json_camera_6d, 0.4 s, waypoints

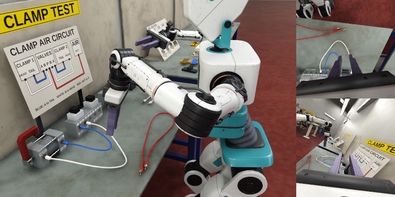R -36 -260 1234, -61 38 -70, -75 -56 35, 30. L -126 103 872, -20 85 48, -17 45 -88, 30. Base. Camera 677, -4 -89 -46
{"right": {"position": [-0.036, -0.260, 1.234], "rotation": [0.259, -0.734, -0.628, -0.749, -0.563, 0.349], "gripper": 0.030}, "left": {"position": [-0.126, 0.103, 0.872], "rotation": [0.965, 0.258, -0.053, -0.169, 0.452, -0.876], "gripper": 0.030}, "base": [0.000, 0.000, 0.000]}

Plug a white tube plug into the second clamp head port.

{"right": {"position": [-0.093, -0.289, 1.303], "rotation": [-0.228, -0.963, 0.145, -0.381, 0.225, 0.897], "gripper": 0.030}, "left": {"position": [-0.126, 0.103, 0.871], "rotation": [0.965, 0.258, -0.053, -0.169, 0.452, -0.876], "gripper": 0.030}, "base": [0.000, 0.000, 0.000]}
